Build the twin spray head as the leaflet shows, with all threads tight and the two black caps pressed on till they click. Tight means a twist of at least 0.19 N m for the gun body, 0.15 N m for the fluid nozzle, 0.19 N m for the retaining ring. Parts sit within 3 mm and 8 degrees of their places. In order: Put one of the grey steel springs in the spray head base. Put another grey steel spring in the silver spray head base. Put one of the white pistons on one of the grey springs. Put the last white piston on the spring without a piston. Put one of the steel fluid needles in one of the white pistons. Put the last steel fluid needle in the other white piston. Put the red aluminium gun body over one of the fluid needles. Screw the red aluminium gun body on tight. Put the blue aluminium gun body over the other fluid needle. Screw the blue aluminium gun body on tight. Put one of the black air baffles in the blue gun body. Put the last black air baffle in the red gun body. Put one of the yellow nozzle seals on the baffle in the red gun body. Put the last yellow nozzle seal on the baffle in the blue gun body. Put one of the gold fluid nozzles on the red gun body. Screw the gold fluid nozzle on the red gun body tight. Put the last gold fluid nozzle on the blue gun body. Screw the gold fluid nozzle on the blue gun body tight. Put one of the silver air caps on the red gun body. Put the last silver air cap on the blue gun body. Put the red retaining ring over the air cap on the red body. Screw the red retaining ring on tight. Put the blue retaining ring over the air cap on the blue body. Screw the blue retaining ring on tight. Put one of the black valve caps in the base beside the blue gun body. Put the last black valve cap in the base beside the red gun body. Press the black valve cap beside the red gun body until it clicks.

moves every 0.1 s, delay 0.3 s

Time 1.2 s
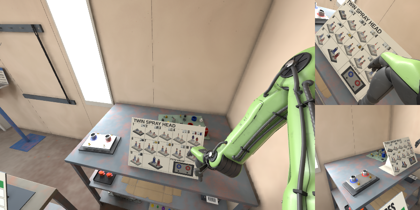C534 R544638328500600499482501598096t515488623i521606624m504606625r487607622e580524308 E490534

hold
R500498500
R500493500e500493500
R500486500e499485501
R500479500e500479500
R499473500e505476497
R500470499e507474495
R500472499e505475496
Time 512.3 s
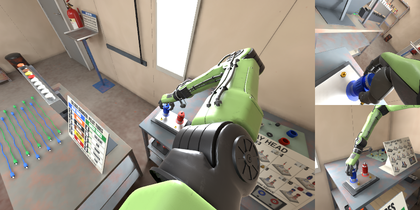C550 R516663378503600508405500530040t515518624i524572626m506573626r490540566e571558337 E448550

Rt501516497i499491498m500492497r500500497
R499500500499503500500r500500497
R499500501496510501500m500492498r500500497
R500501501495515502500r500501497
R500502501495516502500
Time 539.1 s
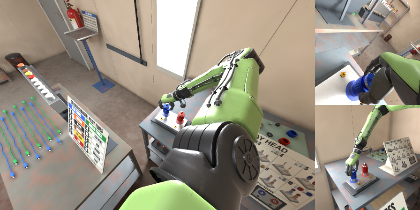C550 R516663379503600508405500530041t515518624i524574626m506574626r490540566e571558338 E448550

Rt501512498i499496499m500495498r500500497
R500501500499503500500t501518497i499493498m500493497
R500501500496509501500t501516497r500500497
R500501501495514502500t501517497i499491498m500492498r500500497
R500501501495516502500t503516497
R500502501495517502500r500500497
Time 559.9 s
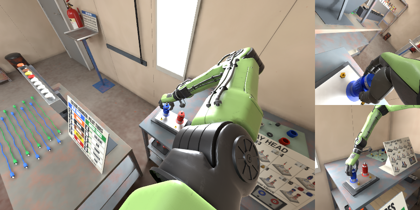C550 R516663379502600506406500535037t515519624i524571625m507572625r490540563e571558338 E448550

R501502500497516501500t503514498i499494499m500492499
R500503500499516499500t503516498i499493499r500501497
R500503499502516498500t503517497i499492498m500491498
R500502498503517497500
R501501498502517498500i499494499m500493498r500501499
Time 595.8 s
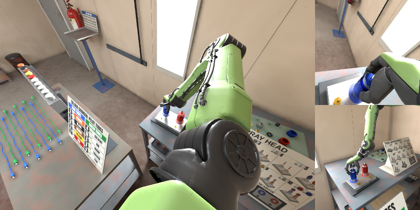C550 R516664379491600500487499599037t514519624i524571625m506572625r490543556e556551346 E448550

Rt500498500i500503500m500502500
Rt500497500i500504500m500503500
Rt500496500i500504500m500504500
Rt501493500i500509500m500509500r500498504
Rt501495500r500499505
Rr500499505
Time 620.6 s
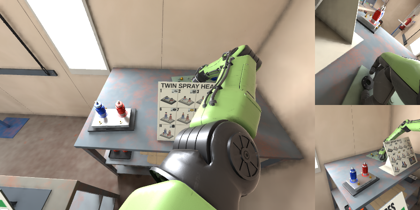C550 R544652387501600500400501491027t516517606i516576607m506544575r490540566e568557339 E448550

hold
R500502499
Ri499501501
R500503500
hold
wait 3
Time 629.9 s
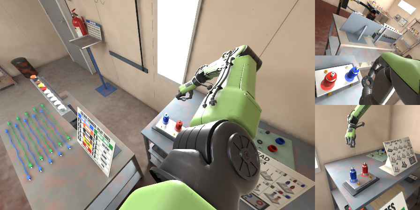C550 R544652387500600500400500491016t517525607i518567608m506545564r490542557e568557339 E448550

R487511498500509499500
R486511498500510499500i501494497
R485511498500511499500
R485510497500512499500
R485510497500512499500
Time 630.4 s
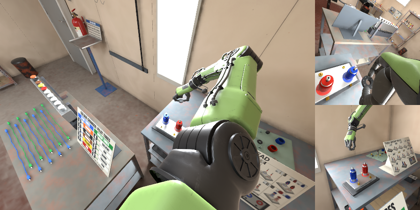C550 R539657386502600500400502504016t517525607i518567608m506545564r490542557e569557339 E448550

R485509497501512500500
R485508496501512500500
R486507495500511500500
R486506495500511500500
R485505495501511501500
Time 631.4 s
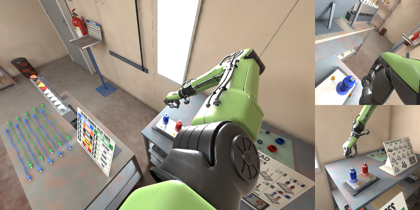C550 R524665382503600499411503545016t517525607i518567608m506545564r490542557e571559337 E448550

R490500494500509501500
R493499495500507501500
R495499496500504501500
R497500498500502501500
hold
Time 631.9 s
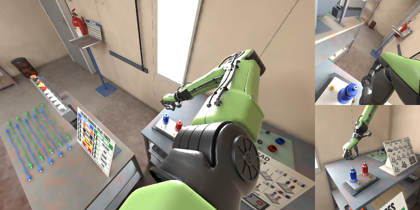C550 R518665379501600499420501560016t517525607i518567608m506545564r490542557e572559337 E448550

hold
hold
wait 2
R500505500e500505500
R500513500e500513500
R499521500e501520500
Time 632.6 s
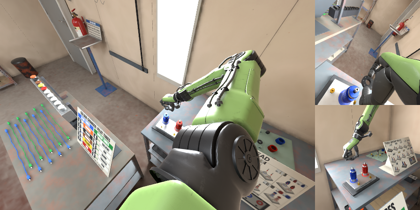C550 R517665379500600499422501563016t517525607i518567608m506545564r490542557e572559336 E448550

R499525500e501523500
R499524500e500523500
R499518500e499518501
hold
R500501500
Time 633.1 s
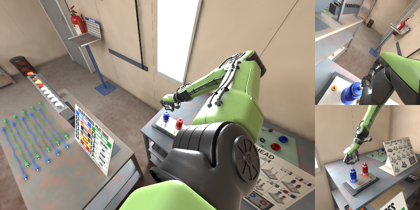C550 R517665379500600499422501563016t517525607i518567608m506545564r490542557e572558336 E448550

hold
hold
hold
hold
R500504500e500504500
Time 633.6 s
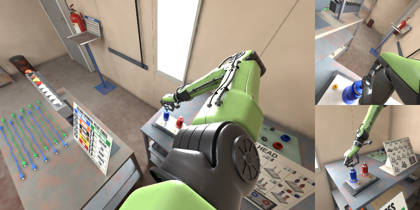C550 R517665379500600499422501563016t517525607i518567608m506545564r490542557e572559337 E448550

R500508500e500508500
R500509500e499509500
R499505500
hold
hold
hold
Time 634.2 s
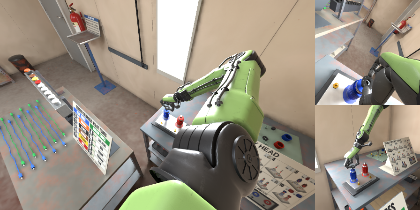C550 R517665379500600499422501563016t517525607i518567608m506545564r490542557e572559336 E448550

hold
R500500499
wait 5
R500504499e500504500
R500510499e500509500
R500513500e500513500
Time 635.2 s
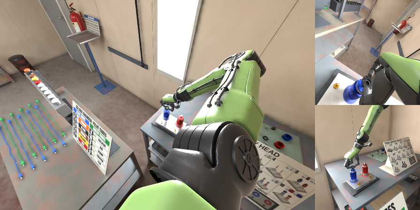C550 R517665379500600499422501563016t517525607i518567608m506545564r490542557e572559337 E448550

R500510500e500509500
hold
hold
hold
hold
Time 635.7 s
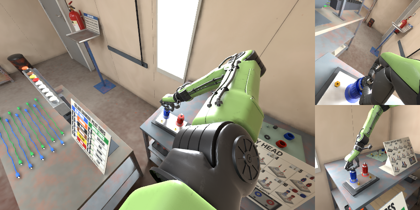C550 R517665379500600499422501563016t517525607i518567607m506545564r490542557e572559336 E448550

R500502499
R500503499
hold
hold
hold
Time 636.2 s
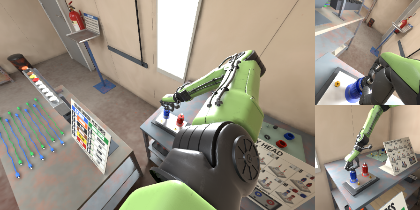C550 R517665379500600499422501563016t517525607i518567607m506545564r490542557e572559336 E448550

Rt500501499i500497499
Rt500501500i500499500
Rt500499500i500501500
Rt500497500i500503500
R500500500t500495500i500504500
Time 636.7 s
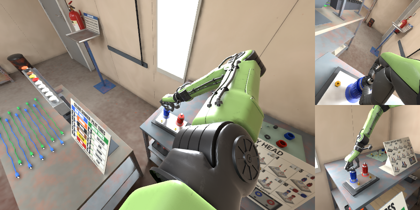C550 R517665379500600499422501563016t517525607i517567607m506545564r490542557e572559337 E448550

Rt499494500i499507500m500500502r500499501
Rt499495500i499506500m500499505r500499505
Rm500499507r500498506
Rm500500506r500499506
Rm500500505r500499504
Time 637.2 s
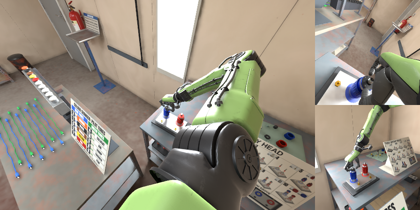C550 R517665379500600499422501563025t516519607i517574608m506545565r490542558e572559336 E448550

hold
hold
R500499500r500500501
R500493500e500493500
R500485500e500485500
R500477499e498478501
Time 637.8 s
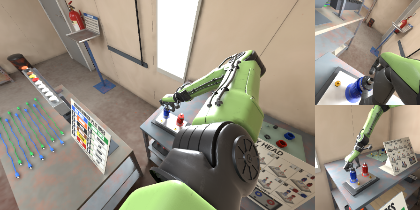C550 R517665379500600499422501563027t516517607i516576608m506544574r490540565e572559336 E448550

R500472499e497475502
R500470499e497474502
R501471499e498475501
R502473498e500477500
R503478498e502479498
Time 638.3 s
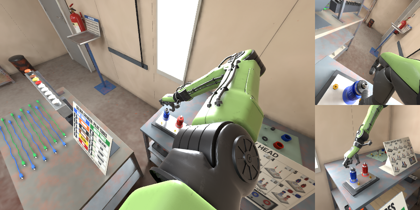C550 R517665379500600499422501563027t516517607i516576608m506544574r490540566e572559337 E448550

R502486497e503487498
hold
hold
hold
hold
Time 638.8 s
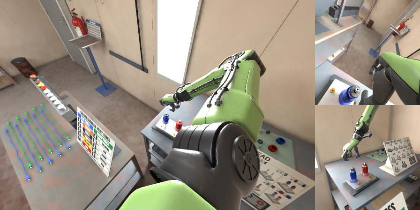C550 R517665379500600499422501563027t516517607i516576608m506544574r490540566e572559337 E448550

R500499501
R502499504t500501500
R505498508500501499500
R508497514500503499500
R510495518500504499500
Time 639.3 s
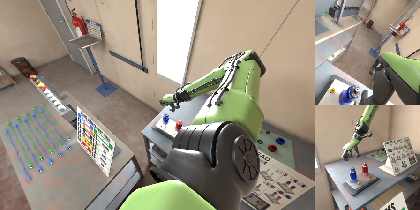C550 R517665379500600499422501563027t516517607i516576608m506544574r490540566e572559336 E448550

R511493523500505500500
R512491525500505499500
R513490526500505499500
R513490526500505499500
R513488526500506500500
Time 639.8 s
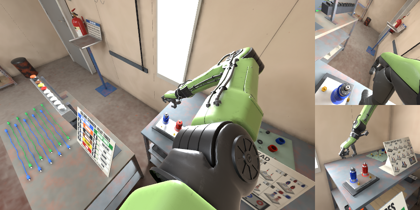C550 R521664385501600499425501566027t516518607i516576608m506544574r490540566e570558338 E448550

R512486526500506500500
R512485525500505500500
R511485524500505500500
R509484524500505500500
R508483524501505500500
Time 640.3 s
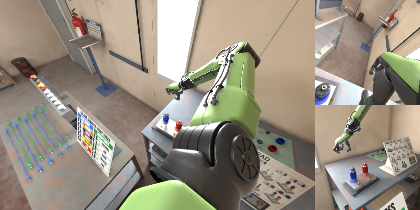C550 R527658399501600498432502573027t516518607i516576608m506544574r490540566e566554340 E448550

R508482523501505500500
R508482522501505500500
R507482520501505500500
R505483517500504500500
R504487513500503500500
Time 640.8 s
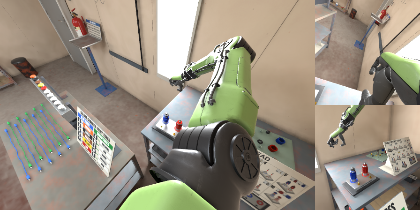C550 R532650412501600499438502579027t516518607i516576608m506544574r490540566e562551343 E448550

R502491508501502500500
R502496504
R501498501500501500500
hold
hold
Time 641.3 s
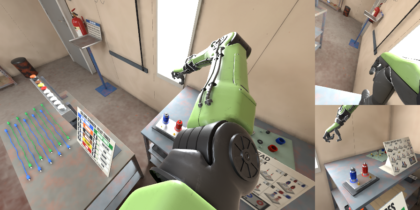C550 R536641421500600499444501583027t516518607i516576608m506544574r490540566e559549344 E448550

B499500500
B493500500
B481500499
B467500497
B455500496
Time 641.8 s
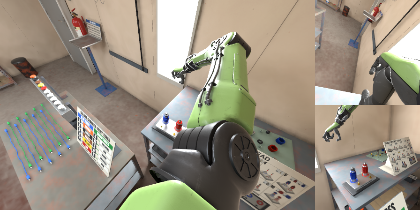C550 R536641421500600499445501583027t516518607i516576608m506544574r490540566e559549344 E448550

B445500495
B439500495
B435500494
B434500494
B437500494
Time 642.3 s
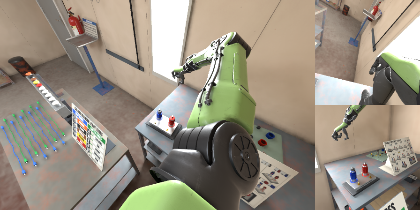C550 R536641421500600499445501583027t516518607i516576608m506544574r490540566e559549344 E448550

B444500495
B453500496
B464500497
R496501502 B477500498
B490500498
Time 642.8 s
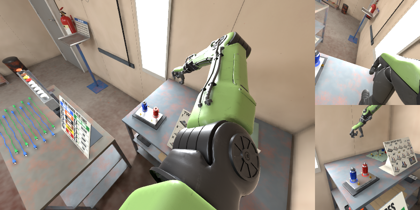C550 R535641421500600499445501583027t516518607i516576608m506544574r490540566e558549345 E448550

B498500492
B501500479
R500500500 B501500462
R504499499 B501500448
R506499498 B500500437
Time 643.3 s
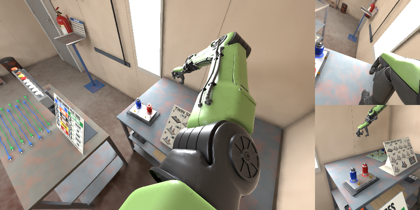C550 R536641421500600499445501583027t516518607i516576608m506544574r490540566e558549344 E448550

B500500430
B500500425
B500500424
B500500426
B500500432
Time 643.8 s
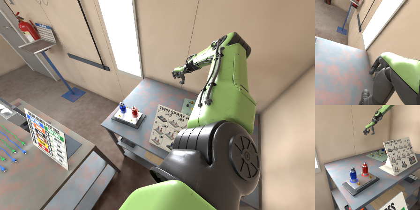C550 R536641421500600499445501583027t516518607i516576608m506544574r490540566e558550344 E448550

B500500441
B499500453
B500500467
R497499499 B500500483
R497500500
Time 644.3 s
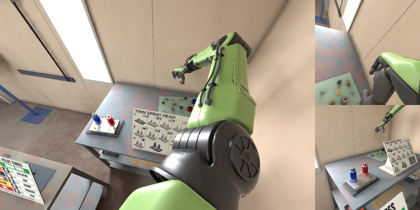C550 R536641421500600499445501583027t516518607i516576608m506544574r490540566e561550343 E448550

R496500500
hold
hold
hold
R501500499
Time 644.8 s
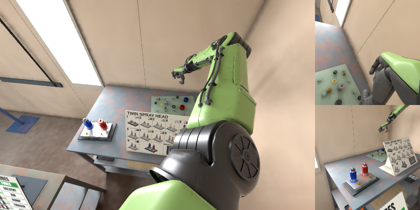C550 R536641421500600499445501583027t516518607i516576608m506544574r490540566e559549344 E448550

R501500499500500500500
R502501499
hold
R503501499
hold
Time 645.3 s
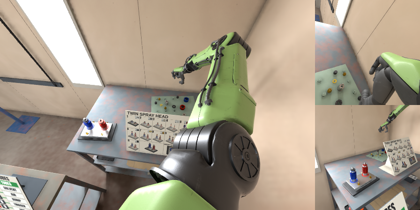C550 R536641421500600499445501583027t516518607i516576608m506544574r490540566e559550344 E448550

hold
hold
hold
R500503499
R500507499e501508500
R500513500e501513500
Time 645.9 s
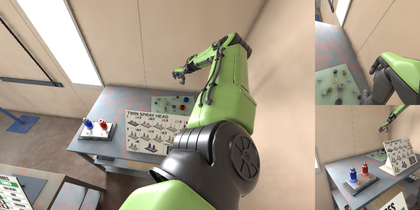C550 R537641421500600499445501583027t516518607i516576608m506544574r490540566e559550344 E448550

R500517501e500518500
R500522501e500521500
R500526500e500523500
R500529500e500524500
R500528500e500524500
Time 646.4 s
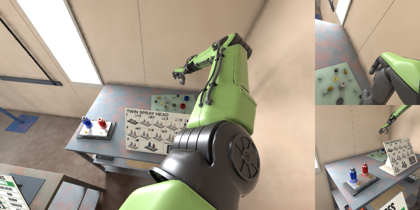C550 R537642421500600499445501583027t516518607i516576608m506544574r490540566e560549344 E448550

R499525501e500523500
R499525502e500523500
R499525502e500523500
R500525501e501523500
R500524501e501523500
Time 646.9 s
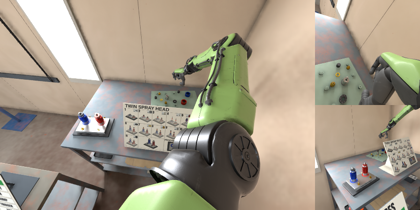C550 R537643420501600500445501584027t516518607i516576608m506544574r490540566e560549344 E448550

R500525502e501523500
R500525502e500523500
R500524501e500523500
R500525501e501523500
R500525502e500523500
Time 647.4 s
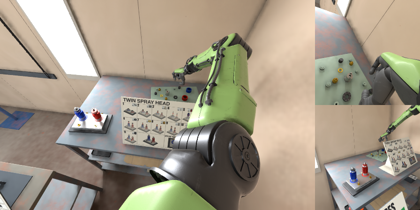C550 R537643420501600500445501584027t516518607i516576608m506544574r490540566e560549344 E448550

R499525501e500523500
R499525501e500523500
R499525501e501523500
R500524502e500523500
R500522502e500523500
